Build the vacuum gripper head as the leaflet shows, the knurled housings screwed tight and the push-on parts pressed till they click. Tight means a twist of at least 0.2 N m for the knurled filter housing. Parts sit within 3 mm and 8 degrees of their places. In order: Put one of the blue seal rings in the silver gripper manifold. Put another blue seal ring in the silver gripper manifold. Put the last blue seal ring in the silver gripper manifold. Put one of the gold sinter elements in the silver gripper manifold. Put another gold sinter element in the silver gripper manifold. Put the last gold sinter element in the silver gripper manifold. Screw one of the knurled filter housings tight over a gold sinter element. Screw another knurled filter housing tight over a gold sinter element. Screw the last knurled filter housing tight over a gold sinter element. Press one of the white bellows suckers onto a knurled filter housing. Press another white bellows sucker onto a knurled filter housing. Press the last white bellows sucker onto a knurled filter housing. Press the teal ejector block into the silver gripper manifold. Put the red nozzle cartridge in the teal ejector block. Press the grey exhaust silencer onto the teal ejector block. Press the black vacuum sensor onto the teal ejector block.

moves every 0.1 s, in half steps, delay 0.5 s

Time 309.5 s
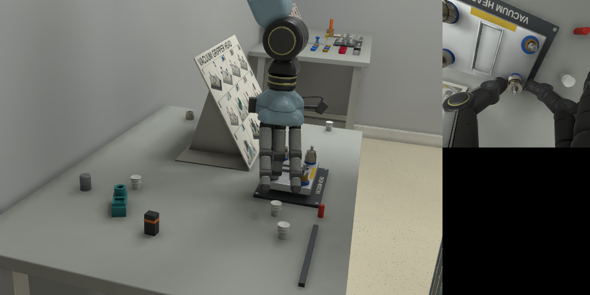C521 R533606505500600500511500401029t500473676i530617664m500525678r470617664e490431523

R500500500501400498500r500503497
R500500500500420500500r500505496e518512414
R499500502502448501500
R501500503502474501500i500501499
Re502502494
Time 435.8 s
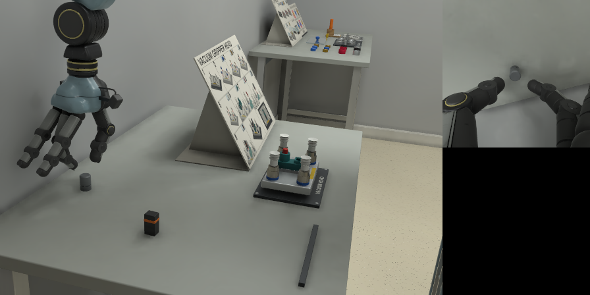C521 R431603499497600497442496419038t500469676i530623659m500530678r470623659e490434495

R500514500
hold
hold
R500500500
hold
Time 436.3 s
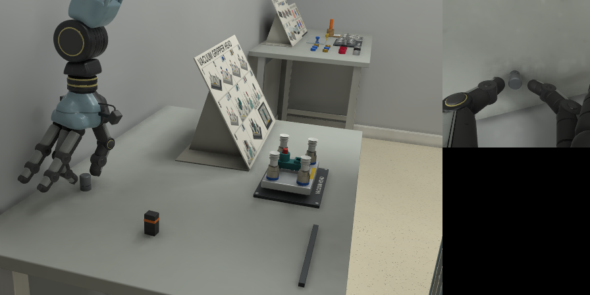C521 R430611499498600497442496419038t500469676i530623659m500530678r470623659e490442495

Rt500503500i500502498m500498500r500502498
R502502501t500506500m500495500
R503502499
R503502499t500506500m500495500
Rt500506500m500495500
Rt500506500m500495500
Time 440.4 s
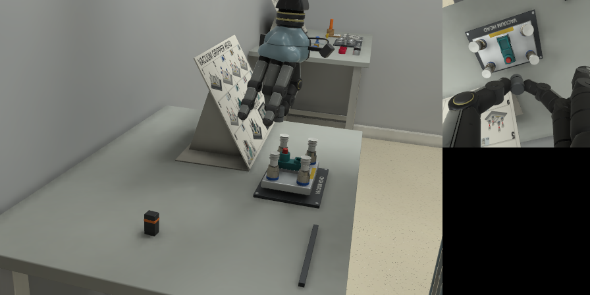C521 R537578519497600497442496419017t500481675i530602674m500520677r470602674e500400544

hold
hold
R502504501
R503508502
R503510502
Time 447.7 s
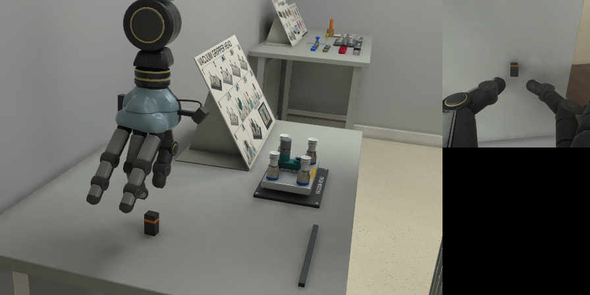C521 R471597455499600495461495408034t500470675i530624657m500527678r470624657e500416466

hold
R502510501500498500500
R502520501500494500500
R502532501
R501534503
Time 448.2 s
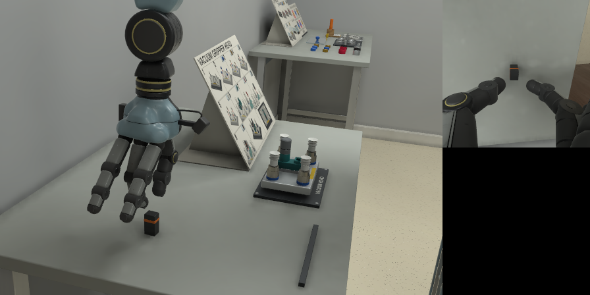C521 R472600455498600495461495408034t500470675i530624657m500527678r470624657e499419467

R503534502
R502528501
R502522501
R499514502
hold
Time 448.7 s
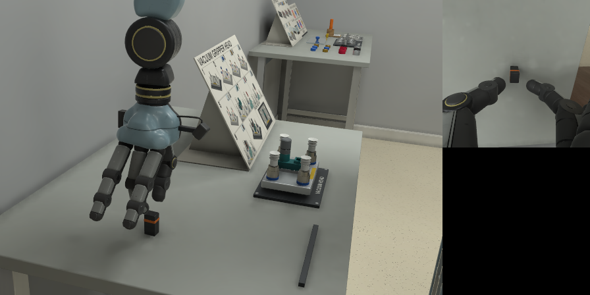C521 R472604455498600495464495407034t500470675i530624657m500527678r470624657e498422467

R502502501
hold
hold
R501502498t500503500m500497500
Rt500504500m500496500
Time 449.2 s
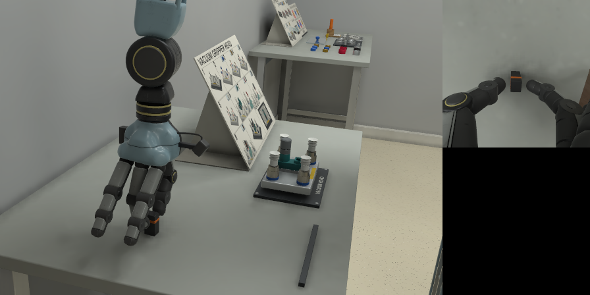C521 R472611456499600495464495407034t500470675i530624657m500527678r470624657e497429467

R501502498m500496500
Rt500504500m500496500
Rt500504500m500496500
Rm500496500
Rt500504500m500496500
Rt500504500m500496500
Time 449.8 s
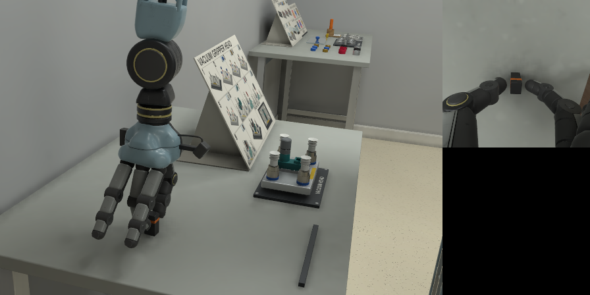C521 R472611455498600495464495407029t500472675i530624657m500524678r470624657e497429467

R499496502m500496500
R499492502t500499500m500499500
R500482500t500508497i500497502m500487494r500497502
R500472500t500517493i500494505m500473487r500493506
R502454501t500525488i500492506m500464480r500492506
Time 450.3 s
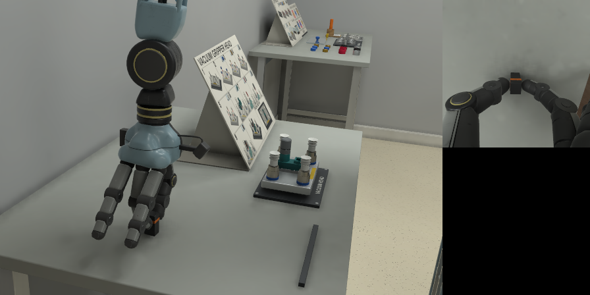C521 R472612455498600495464495407018t500477675i530624657m500519678r470624657e497430467

R505440503i500492506r500492506
R513426509t500524489i500492506r500492506
R525418517i500492505r500492505
R545420530500498500500i500492505r500492505
R565432540i500492505r500492505
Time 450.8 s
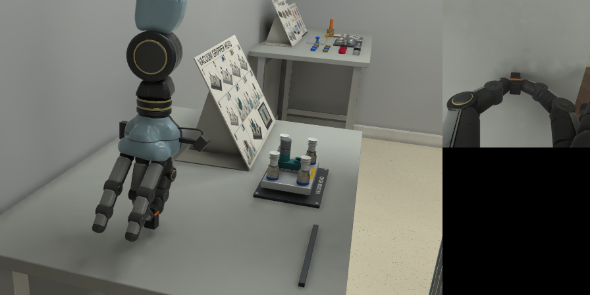C521 R472607455498600495464495407013t500479675i530620661m500515676r470620661e498426467

R581458548501498498500i500492505r500492505
R590480552501498498500i500492505r500492505
R597496557i500491504r500492504e485492569
R595500560501498498500
R594500564499496497500
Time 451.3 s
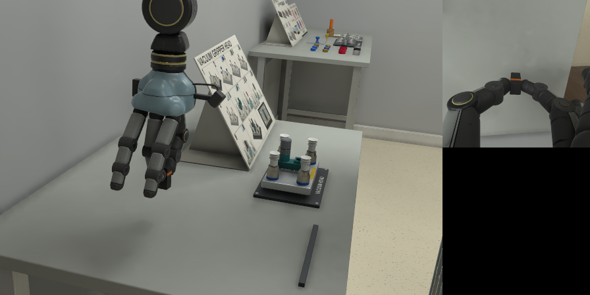C521 R479588460497600495465494407012t500480675i530608669m500515676r470607669e500407471

R592500563i500498501r500497501
R589500568500498500500
R587500572500498500500
R585500575
R584500577501498498500e491528594
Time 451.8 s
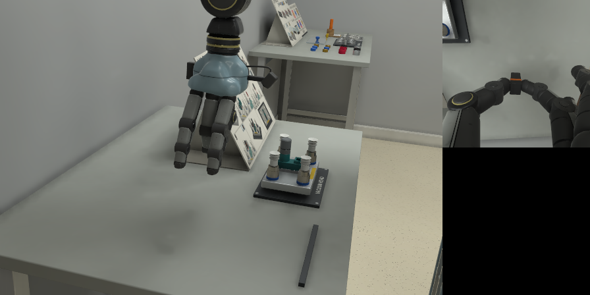C521 R503584474498600496467495406012t500480674i530596675m500515676r470597675e498400487

R581500577501496498500e494532592
R579502576e498534587
R578506575500498500500e500542584
R573510572500498500500
R560520561
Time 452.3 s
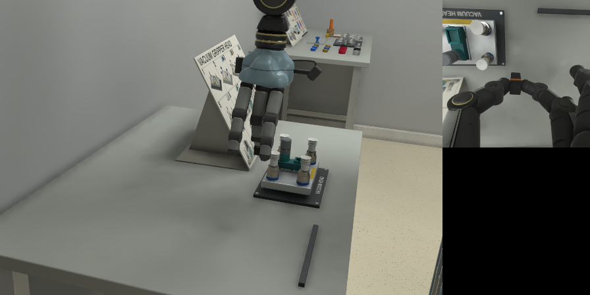C521 R525584492498600495469495405012t500480674i530594676m500515676r470594676e494404509

R546530547
R527536525
R511536509
R502524501
R500508500500498500500
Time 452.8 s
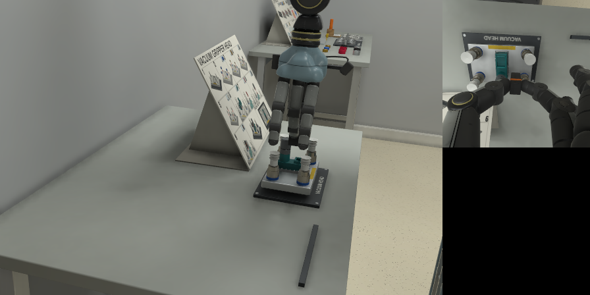C521 R545585512498600495471495404012t500480674i530594676m500515676r470594676e494414532

hold
R500498500
hold
R500504500
R500510500
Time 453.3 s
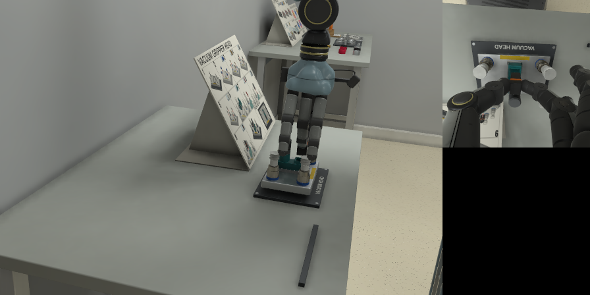C521 R550593516499600495471495404012t500480674i530594676m500515676r470594676e493425540

R500512500
R499512502
R499510502
R500510500
R500510500
R500512500
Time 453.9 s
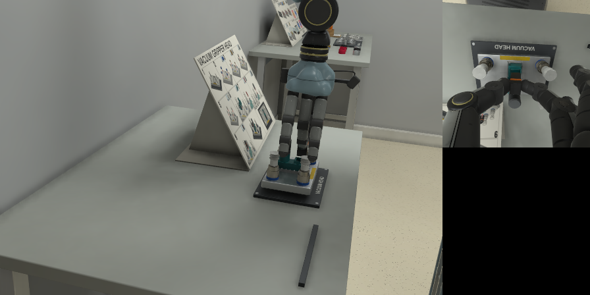C521 R550594516499600495472495404012t500480674i530594676m500515676r470594676e493426539

R500512500
R500514500
R500512500
hold
R500500500
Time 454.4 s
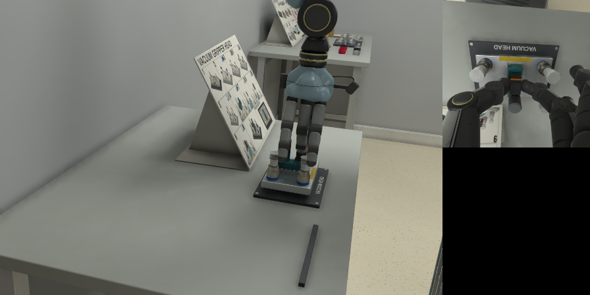C521 R550597516499600495472495404012t500480674i530594676m500515676r470594676e493429539

hold
hold
hold
hold
hold
